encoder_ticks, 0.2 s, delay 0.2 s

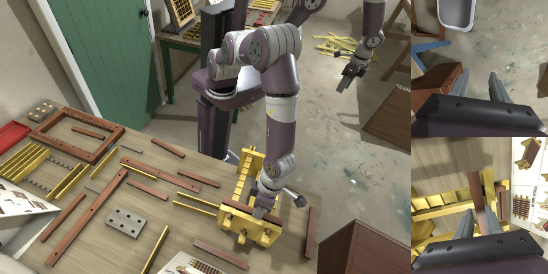R joints 22 47 5 103 -15 20 144, 454 -372 180, 6 -12 -99, 46 -88 14, 29. L joints 27 19 9 126 0 26 -28, 333 328 274, 0 0 -100, 0 100 0, 44. Torso joints 829. Base. Camera 549 -688 845, -50 43 -75, 64 77 2
2303,2579,2108,3217,1877,2273,3685,29,2360,2260,2154,3485,2052,2341,1730,44,829,0,0,2048

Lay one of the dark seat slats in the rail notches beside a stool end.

2303,2574,2105,3217,1882,2281,3677,24,2359,2261,2154,3484,2052,2341,1730,44,829,0,0,2048
